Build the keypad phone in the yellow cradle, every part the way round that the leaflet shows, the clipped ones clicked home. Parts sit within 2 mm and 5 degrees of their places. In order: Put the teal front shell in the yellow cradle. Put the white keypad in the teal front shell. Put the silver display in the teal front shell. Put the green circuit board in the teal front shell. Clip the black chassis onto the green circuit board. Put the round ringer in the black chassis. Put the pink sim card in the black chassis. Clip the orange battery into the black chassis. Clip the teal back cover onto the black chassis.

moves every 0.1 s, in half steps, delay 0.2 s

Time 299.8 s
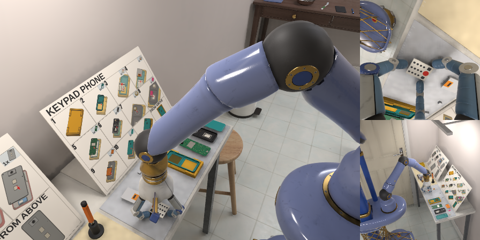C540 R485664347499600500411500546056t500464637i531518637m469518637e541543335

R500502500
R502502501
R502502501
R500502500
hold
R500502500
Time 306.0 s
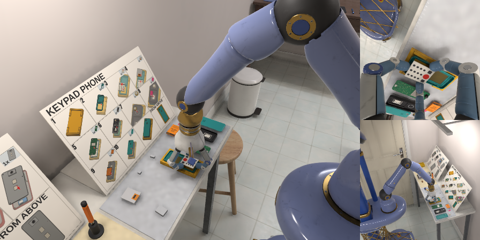C540 R507661385499600500412500547045t500469633i526514632m474514632e551536356

R500502500
hold
R500502500
R500502500
hold
Rt500500501i496499498
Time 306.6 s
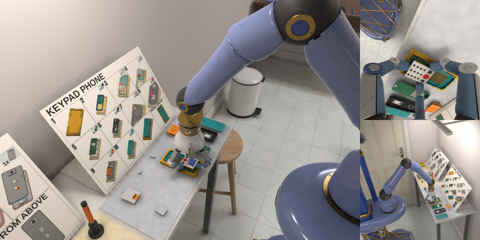C540 R507661385499600500412500547044t500469633i526514632m474514632e550536357

hold
hold
R500500500
hold
hold
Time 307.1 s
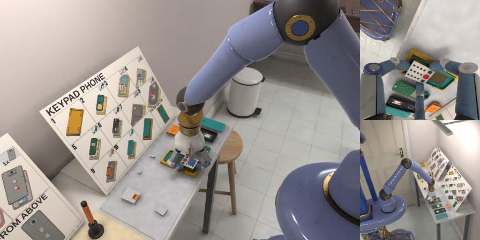C540 R507661385500600499412500547044t500469633i526514632m474514632e550536357

Ri498499499m502500499
Ri499500500m501500500
R502498501i501501500m499500500
Rt500498502i501501501m499501501
R500500500t500497504i502501502m498501502
Rt500495505i502501503m498501503
Rt500496503
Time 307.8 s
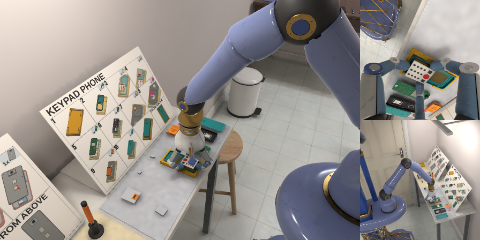C540 R507661385499600499412500547048t500468635i528515633m472515633e551536356

Rt500494504
Rt500495501
Rt500494502
Rt500495500
Rt500497499m500501500
Rt500497499
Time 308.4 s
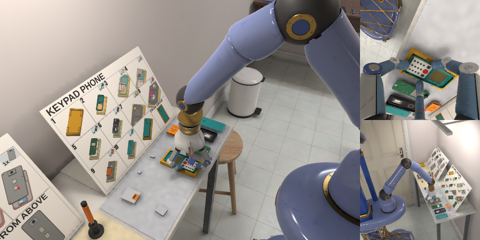C540 R506661385500600499412500547050t500467635i530516635m471516635e551536356

R500500500t500500499
R500498500t500501502
R500496500
R500492500i500500501m499500501
R500492500i501501502m499501502
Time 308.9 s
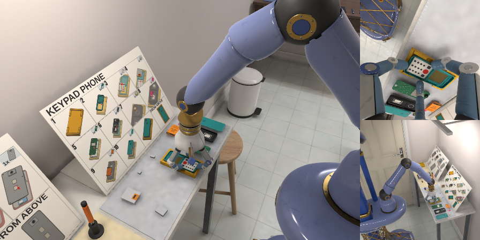C540 R507660385499600500412500547052t500465636i530516635m471517635e551535356

R502494501i501501501
hold
Rt500499500
hold
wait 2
R484488491
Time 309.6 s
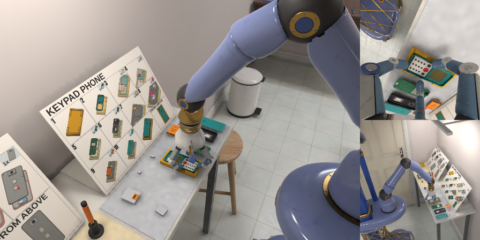C540 R507659385499600500412500547054t500465637i531517636m470518637e551535356

R470478481500498500500
R460480473
R455486470
R448490466498498499500
R442490464
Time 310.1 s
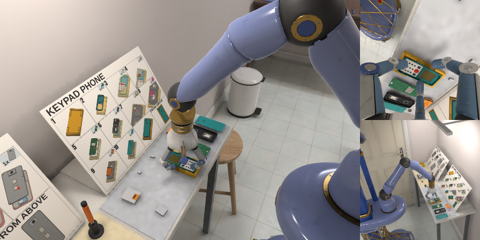C540 R500656381500600500411500546054t500465637i531517636m470518637e551535353

R440494463500498500500
R440496463
R439498465499496502500
R442502464
R444506465
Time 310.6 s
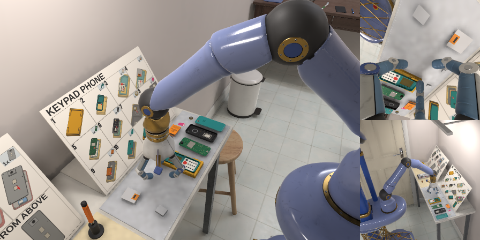C540 R482654370500600499410501544054t500465637i531517636m470518637e543542347

R444508463500498500500
R448512466
R451518469499498502500
R461526476499498502500
R474530482
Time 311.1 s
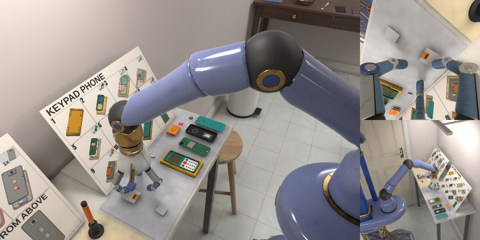C540 R467657360501600499410501543054t500465637i531517636m470518637e535552344

R486520490
hold
hold
hold
hold
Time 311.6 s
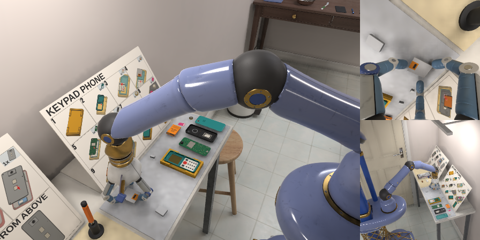C540 R464661358500600499409501542054t500465637i531517636m470518637e532557343

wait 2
R502502501
R502506501
R499508502502498501500
R499508502
R500508500
R502506501499500502500
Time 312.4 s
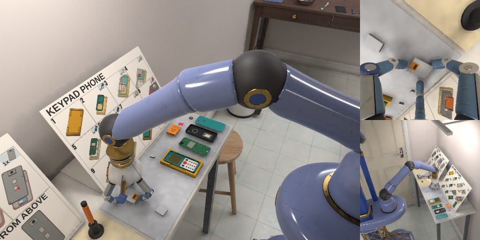C540 R464662358500600499409500541054t500465637i531517636m470518637e532558343

R499504502
R500504500
hold
R500502500
hold
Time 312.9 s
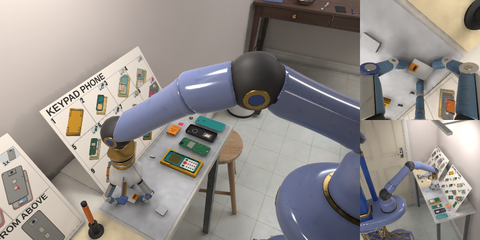C540 R464664358499600499409500541054t500465637i531517636m470518637e532558343

R500502500
hold
R500502500
hold
R500500500m499500500
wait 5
R500502500t500502498i497499496m503498496
R500506500t500505496i496498496m504498496
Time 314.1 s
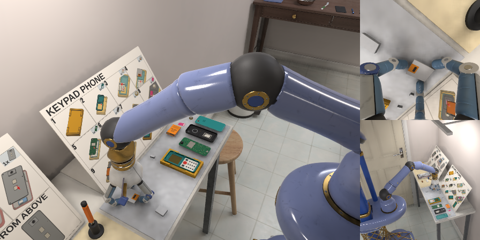C540 R464664358499600499409500541055t500465636i531517636m469518637e532558343

R500508500i496498497m504498497
R500506500i497498499m503498499
Ri498499500
R500502500t500501500
Rt500499502i498499499m503499499
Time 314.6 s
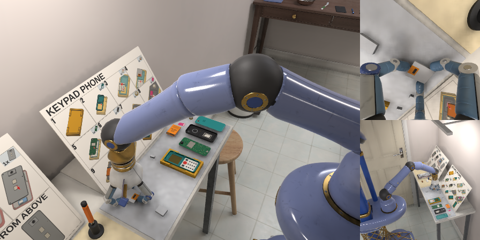C540 R464666358499600499409499541045t500469633i526515633m474515633e531559343

Ri496498498m504498498
Rt500500501
Rt500502499i495498499m505498499
Ri496498500m504498500
Rt500501499m503499500
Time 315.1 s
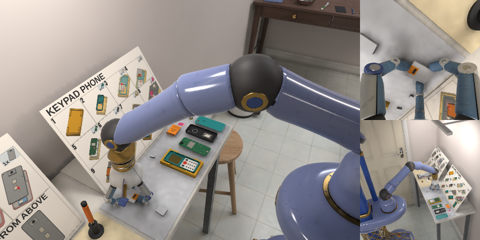C540 R464666358499600499409500541042t500470633i525514632m475514632e531559343

Ri497499499
Rt500500499
Rt500501499m504499499
Rt500502499i496498499
R501500502
R503490505i495498499m505498499
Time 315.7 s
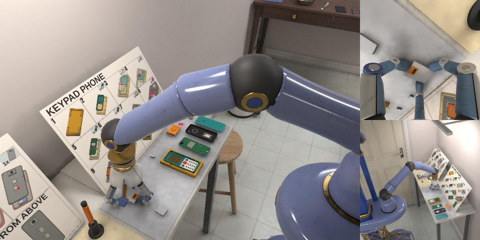C540 R464666358499600499409499541042t500470632i525513633m475514633e531559343

R507478506
R513472512500502500500i495499498m505498498
R520474518
R524480526
R527484529
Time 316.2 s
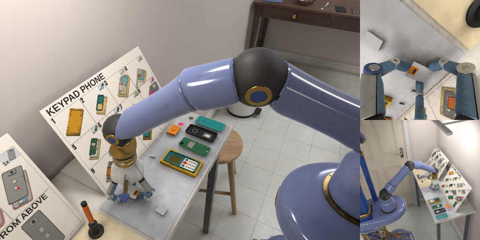C540 R465662360499600499409499542042t500470632i525513633m475513633e533556344

R528484533
R530486534501502498500
R532490534
R532492534
R533494535500502500500
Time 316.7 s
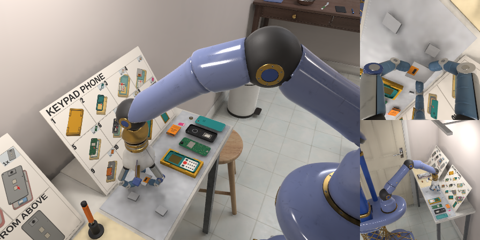C540 R473657369499600499410499543042t500470632i525513633m475513633e538548348

R535496536
R535496536
R533496535
R532498532501502498500
R530502532
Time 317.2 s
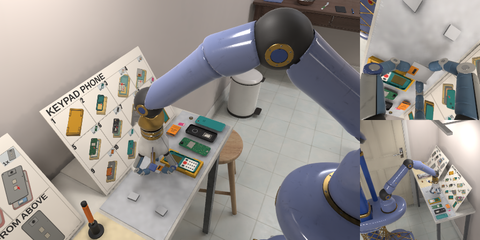C540 R483656379499600499410499544042t500470632i525513633m475513633e543543353

R530504532
R530508532
R529508529500502500500
R526510524
R519514520
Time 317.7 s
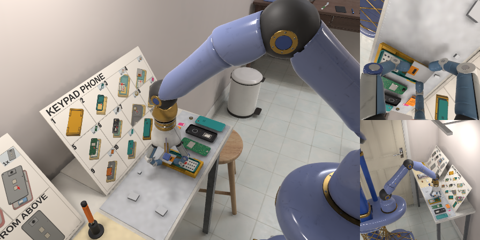C540 R491657387499600500410500544042t500470632i525513633m475513633e546541358

R514516515
R508510509
hold
R500500500
hold
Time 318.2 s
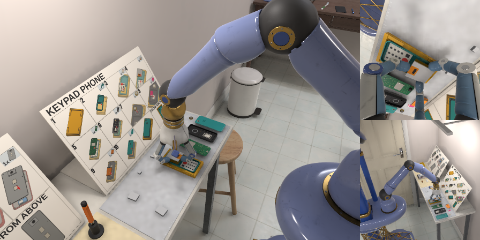C540 R495660392499600499411500545042t500470632i525513633m475513633e546542360

Rt500501500i495498497
hold
hold
hold
hold
R500502500500502500500
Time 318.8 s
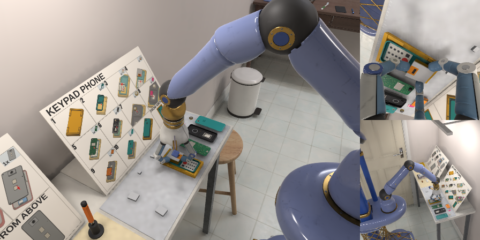C540 R495660392499600500411500545042t500470633i525513632m475513633e546542360

hold
R500502500
R502502501
R500502500
R500502500
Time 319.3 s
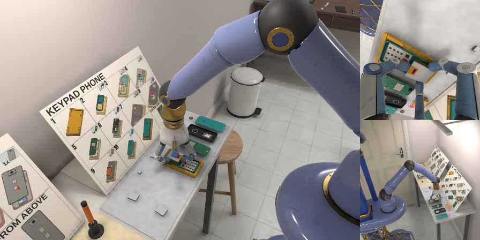C540 R495661392499600500411500546042t500470633i525513632m475513633e546542360

R500502500
R500502500
R500504500
R500500500
hold
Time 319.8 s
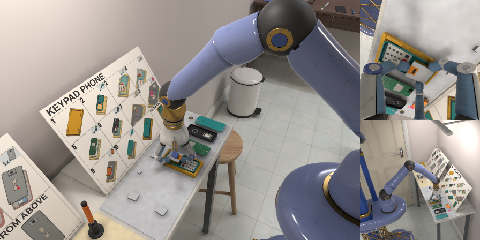C540 R495662392499600500411500546042t500469633i525513632m475513632e545542360

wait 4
Ri496499499m504498498
Rt500501500i498500500m502499500
R500498500t500500501i501500500m499500500
Rt500499500i501501500m499501500
Rt500498502i501501499m499501499
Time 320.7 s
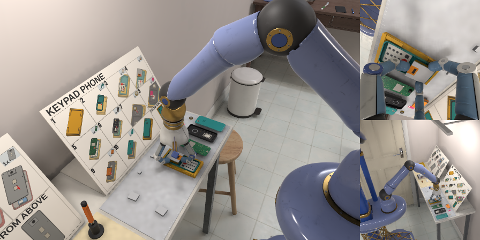C540 R495661392499600500411500546042t500469633i525513632m475513633e546542360

Rt500496505i502501500m498501500
Rt500498503m498501500
Rt500501499i502501501m498502501
Rt500501498i502502502m498502502
Ri502502503m498502503
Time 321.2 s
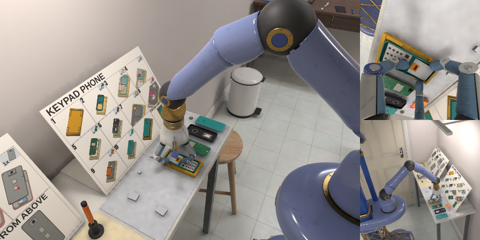C540 R495661392499600500411500546048t500466637i528514632m472514633e546542360

Rt500499500m498502503
Ri502502502
Ri502502502m498502502
R500502500
R500500500i503502502m497502502
R502498501m497502502
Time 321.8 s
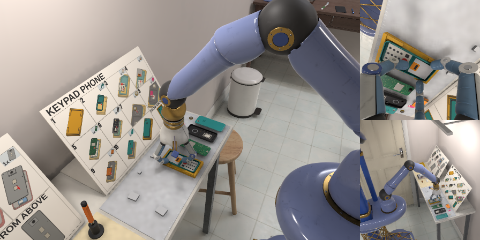C540 R495661392499600500411499546050t500467635i529516634m471516635e546542360

R502496501
R502492501i500501500m501500500
R500492500i499500499m501500499
Rt500499501
R498498499m501500499
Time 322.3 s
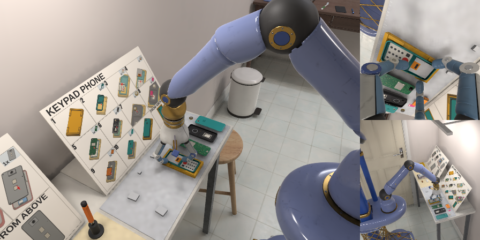C540 R495660392499600500411500546054t500467635i531518636m469518637e546541360

R500498500t500499500
hold
hold
R491500503
R481500507
R478500510
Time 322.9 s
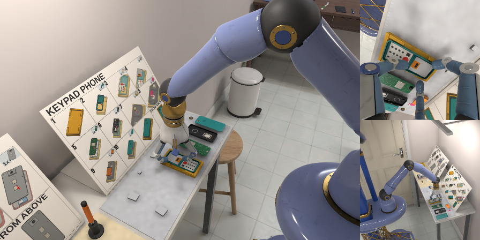C540 R495659392499600500411500546053t500466635i530517635m470517635e546541360

R476502512500502500500
R476504512
R480504511
R488500507
R498500501
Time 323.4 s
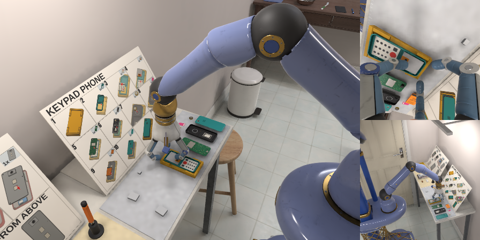C540 R488660395500600500412500547053t500466635i530517635m470517635e543546362

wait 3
R500500500
hold
R500502500
hold
R499502502
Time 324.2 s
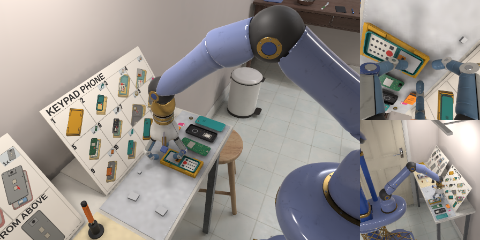C540 R488660395500600500412500547053t500466635i530517635m470517635e543546362

hold
R500502500
hold
R500502500
hold
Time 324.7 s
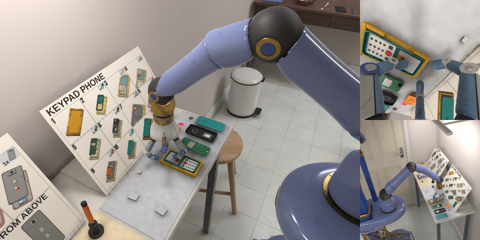C540 R488661395500600500412500547053t500466635i530517635m470517635e542547362

R500502500
hold
R500502500
hold
R500500500t500500501
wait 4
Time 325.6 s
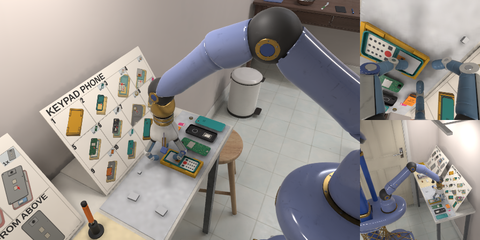C540 R488661395500600499412500547053t500466635i530517635m470517635e542547362

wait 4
R502500499
hold
R502502499t500499501
hold
hold
R502500499t500498501
hold
R502502499t500498501
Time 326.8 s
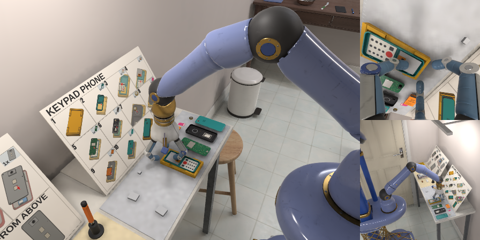C540 R488661395500600499412500547052t500467635i530517635m470517635e543547362

hold
R502500499
Rt500499500
hold
hold
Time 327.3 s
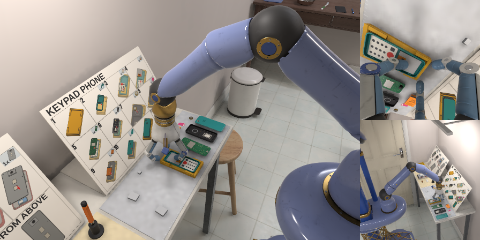C540 R489661395500600500412500547053t500466636i530517635m470517635e543546362

R500496500
R500494500
R500492500t500501500
R500490500
hold
hold
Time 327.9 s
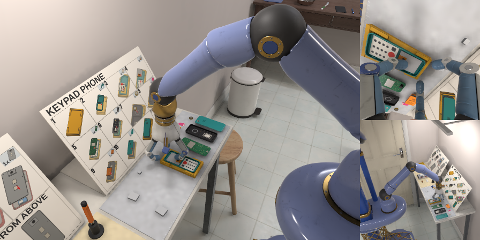C540 R489660395500600500412500547053t500465636i530517635m470517635e543545362

hold
hold
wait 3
R515494505500502500500t500498502i501501502m499501502
R531488509
R542488513500502500500
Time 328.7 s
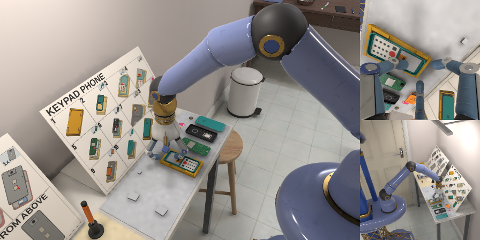C540 R490659395500600500412500547054t500465636i530517636m470518636e544545362

R547490512498504499500
R550492513498504499500t500500499
R554494514500504500500
R556500515500504500500t500500499
R554504516500504500500t500500501
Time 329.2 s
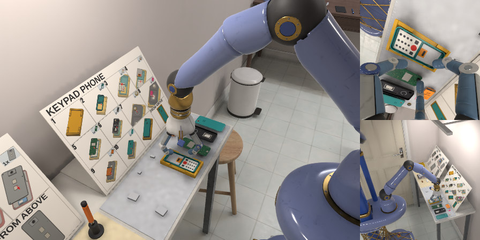C540 R503657398499600499413499550056t500464637i531518637m469518637e551537363

R551508517501504498500t500500501
R545510516
R536514511499502498500
R527518508500504500500
R515514505
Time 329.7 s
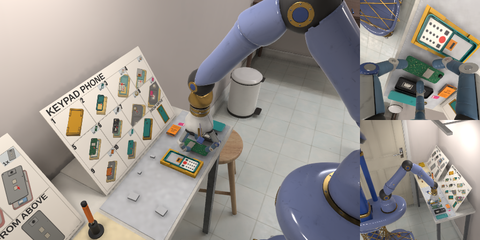C540 R515659402499600499415500552056t500464638i531518637m469518637e555535366

R504504501500500500500
hold
R500500500
hold
hold
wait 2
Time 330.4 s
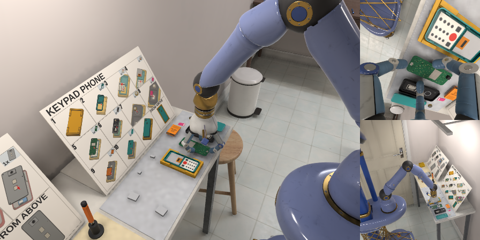C540 R518661403499600499415500553056t500464638i531518637m469518637e556535368

R500504500
R500506500
R501508498
R501508498
R502508501501500498500
R502506501
R500504500
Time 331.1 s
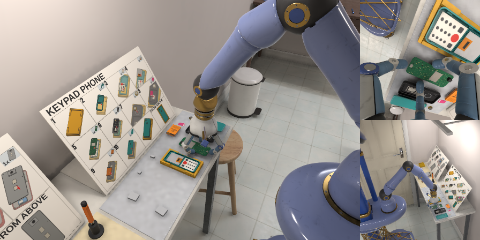C540 R518663403499600499415500553056t500464638i531518637m469518637e555536368

hold
R500502500
hold
hold
R500502500
